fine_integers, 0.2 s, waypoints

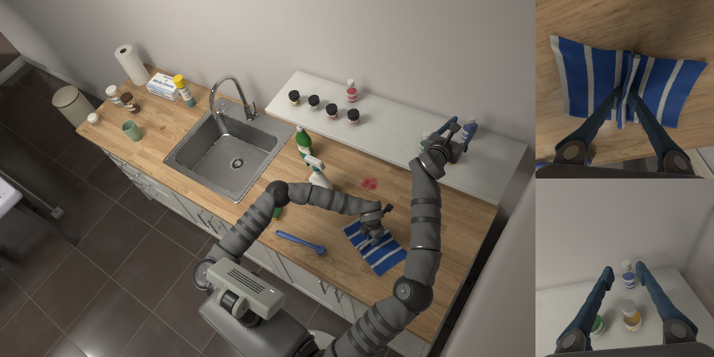R 855 -188 1439, 95 5 -31, 6 -100 0, 44. L 570 -44 924, 0 0 -100, -35 -94 0, 5. Camera 1 -478 2527, 28 51 -81, 65 -73 -23
85482,-18804,143941,-25158,-708,-18240,4408,57023,-4372,92424,30899,-5515,56,502

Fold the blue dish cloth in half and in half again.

86020,-18630,143739,-24844,-845,-18516,4408,57000,-4274,91961,30908,-5517,25,683
